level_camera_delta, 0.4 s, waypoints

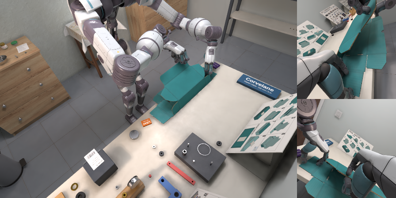R 139 776 920, 22 95 -21, 68 -30 -67, 0, tips 25 48 134, 27 73 133, 9 56 79. L 328 885 965, 0 100 1, 12 -1 99, 46, tips 21 -25 152, 30 -89 153, 6 -94 154. Base. Camera 907, -8 77 63, 99 10 0

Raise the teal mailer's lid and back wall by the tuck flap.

R480581527489500491500t503522485i503483492m500500499 L500516500499500500507t500504501i500495502m500499500 B500500500
